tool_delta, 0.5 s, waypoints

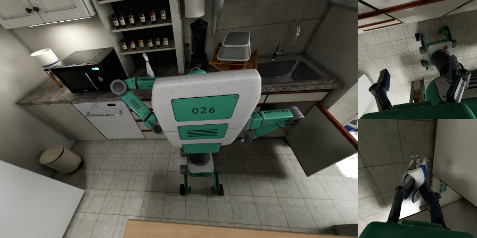R 557 1237 714, 11 94 32, 31 -34 89, 9. L -127 722 796, 0 100 0, 100 0 -2, 116. Base. Camera 1581, -9 75 66, 99 12 0

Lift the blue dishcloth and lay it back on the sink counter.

R500500500501500500496 L500500500 B488661495
